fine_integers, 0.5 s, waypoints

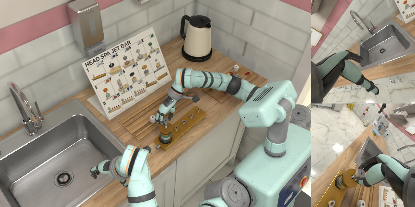R 478 119 151, -1 0 -100, 15 99 0, 20, tips 13 23 104, 21 56 105, 5 56 105. L 356 479 272, 0 1 -100, -91 -42 -1, 81, tips 13 10 103, 18 -89 104, 3 -90 105. Base. Camera -89 690 1118, 50 -46 -73, -68 -73 -1
47799,11925,15121,-2293,-31270,-9,1989,1298,2349,10397,2070,5605,10535,500,5591,10504,35610,47856,27193,-26399,16888,-6,8060,1271,1031,10332,1783,-8903,10426,342,-8952,10525,0,0,0

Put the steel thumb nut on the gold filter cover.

47772,11685,13738,-2294,-31269,-8,534,1456,3734,9997,1931,4763,10319,487,4883,10264,35608,47860,27194,-26397,16886,-5,8060,1268,1030,10332,1784,-8903,10426,342,-8952,10525,-21,0,0
